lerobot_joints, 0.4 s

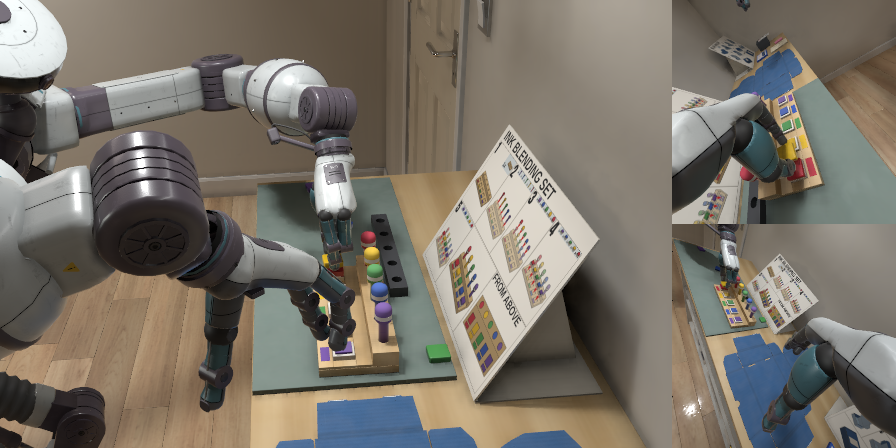R joints 88 112 -34 101 127 -74 -32, 499 -637 291, 0 0 -100, 87 50 0, 119, tips 21 -14 152, 30 130 154, 6 130 155. L joints 124 29 -81 103 102 -62 -20, 667 -116 88, -1 -2 -100, 2 100 -2, 17, tips 21 -30 154, 23 -81 155, 8 -54 90. Torso joints 280. Base. Camera 443 -1235 763, 18 86 -48, 98 -22 -3
{"right_j1.pos": 88.0, "right_j2.pos": 112.2, "right_j3.pos": -34.3, "right_j4.pos": 100.8, "right_j5.pos": 126.8, "right_j6.pos": -74.5, "right_j7.pos": -32.0, "right_grip.pos": 100, "right_thumb_x.pos": 21.3, "right_thumb_y.pos": -13.5, "right_thumb_z.pos": 151.9, "right_index_x.pos": 29.9, "right_index_y.pos": 129.6, "right_index_z.pos": 153.6, "right_middle_x.pos": 5.8, "right_middle_y.pos": 130.3, "right_middle_z.pos": 154.5, "left_j1.pos": 124.0, "left_j2.pos": 29.2, "left_j3.pos": -81.3, "left_j4.pos": 103.0, "left_j5.pos": 102.3, "left_j6.pos": -61.6, "left_j7.pos": -19.6, "left_grip.pos": 14, "left_thumb_x.pos": 21.0, "left_thumb_y.pos": -30.4, "left_thumb_z.pos": 153.5, "left_index_x.pos": 23.0, "left_index_y.pos": -81.4, "left_index_z.pos": 154.7, "left_middle_x.pos": 8.5, "left_middle_y.pos": -54.0, "left_middle_z.pos": 89.7, "t1.pos": 280.5, "forward.pos": 0.0, "left.pos": 0.0, "turn_left.pos": 0.0}

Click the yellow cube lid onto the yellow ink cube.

{"right_j1.pos": 88.1, "right_j2.pos": 112.2, "right_j3.pos": -34.4, "right_j4.pos": 100.9, "right_j5.pos": 126.9, "right_j6.pos": -74.5, "right_j7.pos": -32.0, "right_grip.pos": 100, "right_thumb_x.pos": 21.3, "right_thumb_y.pos": -13.4, "right_thumb_z.pos": 152.0, "right_index_x.pos": 30.0, "right_index_y.pos": 129.5, "right_index_z.pos": 153.6, "right_middle_x.pos": 5.7, "right_middle_y.pos": 130.2, "right_middle_z.pos": 154.5, "left_j1.pos": 122.2, "left_j2.pos": 24.7, "left_j3.pos": -80.9, "left_j4.pos": 99.3, "left_j5.pos": 103.6, "left_j6.pos": -62.6, "left_j7.pos": -25.7, "left_grip.pos": 11, "left_thumb_x.pos": 21.1, "left_thumb_y.pos": -33.1, "left_thumb_z.pos": 152.3, "left_index_x.pos": 23.0, "left_index_y.pos": -79.2, "left_index_z.pos": 154.2, "left_middle_x.pos": 8.4, "left_middle_y.pos": -53.9, "left_middle_z.pos": 89.5, "t1.pos": 280.1, "forward.pos": 0.0, "left.pos": 0.1, "turn_left.pos": 0.0}
